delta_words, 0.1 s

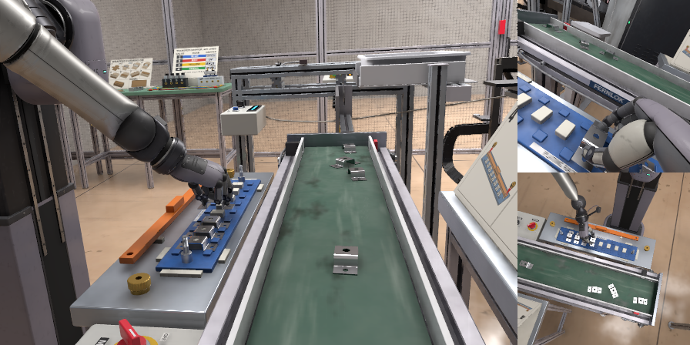R -93 257 765, 8 89 46, 99 0 -16, 15, tips 13 20 104, 13 59 105, 5 38 55, -8 36 49. Base. Camera 1138, -1 26 96, 100 5 0

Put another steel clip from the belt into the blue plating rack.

R down 2 tipaway 0 close 15t501506499i501494499m500499501r500499500 B500500500
